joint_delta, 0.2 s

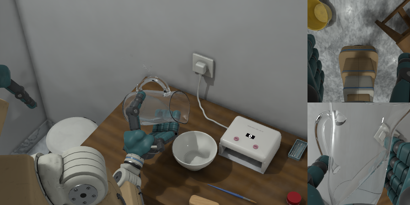R joints -8 15 90 62 43 94, 524 -499 191, 78 -53 32, -11 -63 -77, 104, tips 0 -69 180, 43 61 183, 14 61 183, -14 61 183, -43 61 183. L joints 63 -9 59 4 -117 116, 620 -10 229, -1 0 -100, 0 -100 0, 156, tips 0 97 180, 43 -93 183, 14 -93 183, -14 -93 183, -43 -93 183. Torso joints 497. Camera -649 -286 1388, 70 -13 -70, -22 -98 -4

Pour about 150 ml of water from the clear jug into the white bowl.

R500500503504500500485t500524500i500487500m500487500r500487500l500487500 L499500501500500500500
